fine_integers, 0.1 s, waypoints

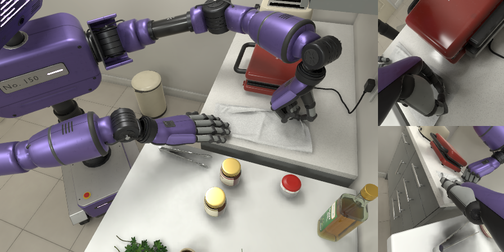R 624 464 866, 6 15 -99, -1 99 15, 52, tips 97 182 131, 47 251 169, 7 268 178, -31 254 170, -70 215 149. L 757 921 926, 42 26 -87, 73 46 50, 0, tips 27 -69 196, 32 -92 197, 12 -79 110, -18 -75 98, -39 -73 89. Camera 1203 285 1754, -59 21 -78, 42 91 -7
62362,46400,86581,-148,30716,2306,5173,9669,18172,13054,4684,25081,16894,747,26848,17808,-3103,25355,17046,-7027,21491,14861,75712,92116,92648,13615,24613,6575,0,2682,-6898,19594,3197,-9219,19748,1162,-7870,10988,-1762,-7527,9775,-3877,-7317,8884

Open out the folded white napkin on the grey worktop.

62612,46515,86181,-86,30141,2324,5238,9716,18191,13026,4664,25108,16889,745,26844,17812,-3118,25366,17031,-7024,21487,14865,75672,92080,92612,13571,24605,6680,0,3039,-8085,19050,3393,-8168,19235,1157,-7816,11038,-1818,-7617,9778,-3766,-7370,8902
